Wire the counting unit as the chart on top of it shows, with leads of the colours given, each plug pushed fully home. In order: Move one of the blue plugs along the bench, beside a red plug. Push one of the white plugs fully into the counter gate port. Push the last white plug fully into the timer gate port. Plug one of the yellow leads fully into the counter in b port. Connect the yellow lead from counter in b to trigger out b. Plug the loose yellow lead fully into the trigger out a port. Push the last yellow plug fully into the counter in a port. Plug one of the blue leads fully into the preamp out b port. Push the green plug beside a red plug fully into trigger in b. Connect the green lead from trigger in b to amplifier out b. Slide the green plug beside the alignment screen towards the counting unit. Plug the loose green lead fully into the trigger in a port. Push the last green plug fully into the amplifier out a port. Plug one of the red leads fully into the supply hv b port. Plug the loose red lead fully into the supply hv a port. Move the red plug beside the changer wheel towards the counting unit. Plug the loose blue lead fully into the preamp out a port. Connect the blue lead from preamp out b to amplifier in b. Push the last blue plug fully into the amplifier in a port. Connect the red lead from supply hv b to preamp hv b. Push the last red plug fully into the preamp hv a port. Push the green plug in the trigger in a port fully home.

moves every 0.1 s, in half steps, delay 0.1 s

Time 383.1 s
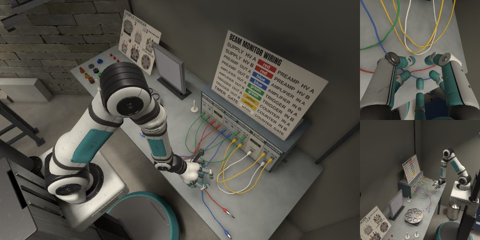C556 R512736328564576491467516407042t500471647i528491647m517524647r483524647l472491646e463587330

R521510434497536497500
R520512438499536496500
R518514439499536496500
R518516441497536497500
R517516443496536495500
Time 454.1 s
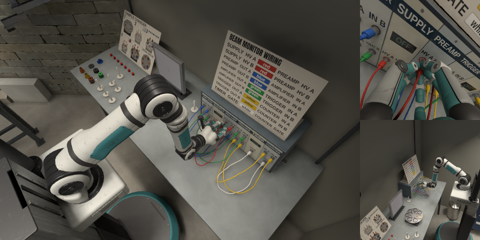C556 R535728395571529564557530423012t500487647i513496648m508511648r491512647l485495647e474610346

Rt500510495i487504492m492489492r507490493l511503493
Rt500516492i478507487m487483487r512484488l519506488
Ri479507487m488483487
Rr511485489l517506489
R502496499497498503500
R502496501495498505500
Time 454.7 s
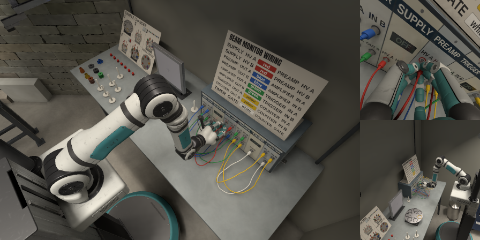C556 R535728395571529564557530423009t500488647i511496647m507510647r492511647l487496647e474610346

R507496504t500515491i479507486m487482486r513483487l519506487
R510498507t500517490i476507484m486480484r514482485l522507485
R511498509t500518489i474508482m485478482r515480483l524507484
R514498513
R517498516i475508482
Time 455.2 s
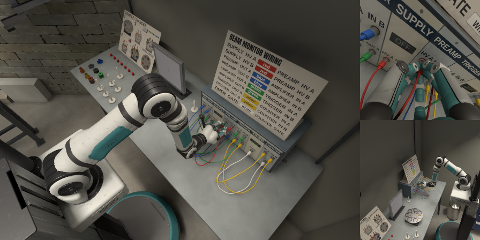C556 R536728395570532564557530423008t500489647i511497647m506510647r492510647l487496647e473609346

R519498515
R518498513
R516500514
hold
hold
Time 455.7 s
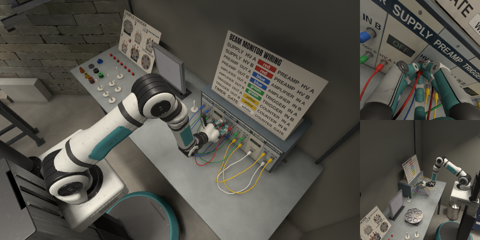C556 R538728397570532564557530423008t500489647i511497647m506510647r492510647l487496647e473609346

R511498509t500514492i481506487m489483487r512485488l518506488
R508498506t500505498i493502497m496494497r504494497l507502497
R505498505t500499500i501500500m501500500r499500500l500499500
R505498503
R504498501t500499499m500500499r500500499l499500499
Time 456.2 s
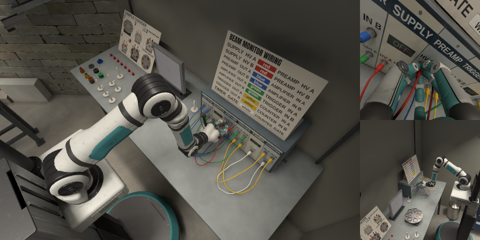C556 R537728397570532564557530423010t500488647i512497647m507511648r491511647l486496647e473609346

R501498498i501500499m500500499r500500499l499500499
R496498493t500497499i502499499m502502499r499502499l497500499
R490496488498500501500t500498500m501502500l499500500
R484486482493500506500t500495500i505498500m503505500r498504500l496499500
R482476480489500512500t500493500i508497500m505506500r496506500l494497500
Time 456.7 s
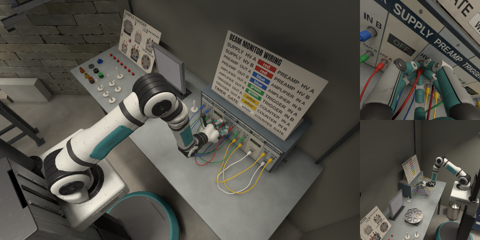C556 R537728396570532564557529423015t500485646i514496646m508513647r490513646l484495646e473608346

R480462483485500519500t500491500i510496500m506507500r495508500l491496500
R480452483481500522500t500490500i511496500m507508500r494509500l489496500
R480442483478500525500t500492500
R484442480478500525500l496499500
R505456465485500515500m502502500
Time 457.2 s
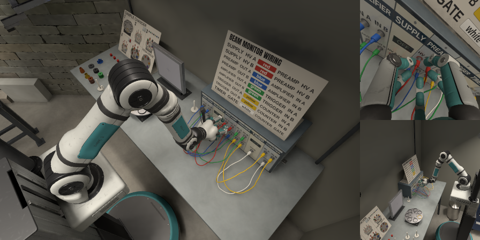C556 R532718391563553557552527419038t500473646i526492646m515521647r484522646l473491646e461589339

R526476451497500503500
R540490443501502498500
R542498444501504498500
R537506454502502499500
R530514468503498497500
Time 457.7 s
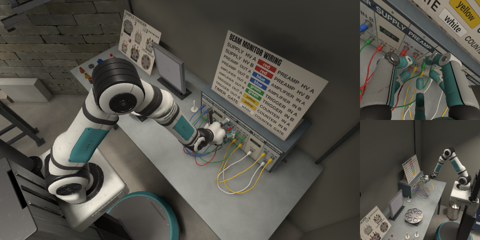C556 R538712379560559553549525417043t500471646i528491646m517523647r482524646l472491646e459583330

R524534489511498487500
R521550507521500477500
R518556512524500474500
R516550512522500475500t500501500i499500500m499498500r501499500l501500500
R514536513519502478500
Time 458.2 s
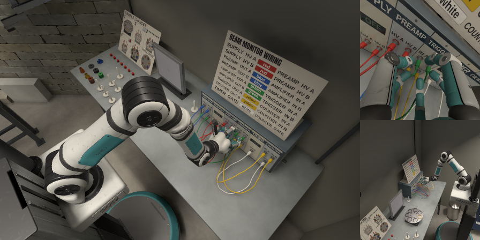C556 R545722377567544560554528420043t500471646i528491646m517523647r482524646l472491646e473598330

R513524515514502484500t500508497i489504495m493490495r507491495l511504495
R513512515508500491500t500501500i499500500m499499500r500499500l501500500
R512502513t500503499i496501499m497496498r502497499l504501499
R509498510t500509496i487504494m491489493r508489494l513504494
R505498505t500498501i502500501m501501501r499502501l498499501
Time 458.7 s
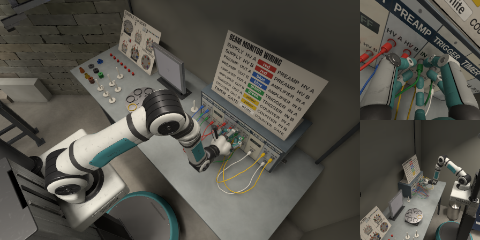C556 R550728381571529564557530423033t500474645i523492645m514519645r485520645l476492645e480612333

R502498501t500505498i493503497m496494497r505494497l507502497
Rt500494503i509497504m507509505r495507504l491497504
Ri506498503l494498503
Rr496506503
hold
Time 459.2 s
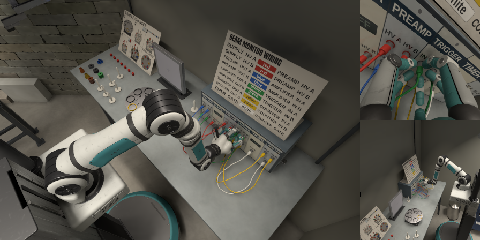C556 R551728382571529564557530423030t500476645i522493645m513518645r487518645l478493645e480612334

Rt500501501i500500501m499500501r500500501l500500501
Rt500504500i496501500m497497500r502497500l504502500
Rr502497500
Rt500505500i495502500m496496500r503496500l505502500
Rt500504500i495502500m497496500r502497500l505501500
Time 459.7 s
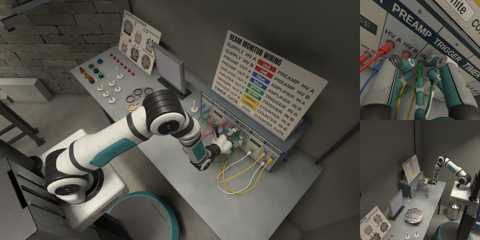C556 R551728382571529564557530423029t500478646i522493647m513518646r486519646l478493647e480612334

Rt500504500i495502500m497496500r502496500l505501500
Rt500505500i495502500m497496500r503496500l505501500
Rt500504500i495502500m497496500l505502500
Rt500504500i495501500m497496500r503496500l505502500
Rt500505500i494501500m497495500r503496500l505502500
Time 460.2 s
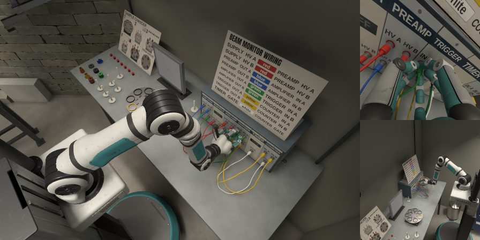C556 R551728382571529564557530423017t500484646i515495647m509513647r490514647l485495647e480612334

Ri494502500m497495500r503496500l501500500
Rt500505500i498501499m499499499r502498500
Rt500505498i492503496m495494496r504494497l509503496
Rt500511494i483505490m490486490r510486491l518506490
R500498500t500513492i480506488m488483488r512483488l522507488
R503498503t500513492i480506487m488483488r512484488l521507487
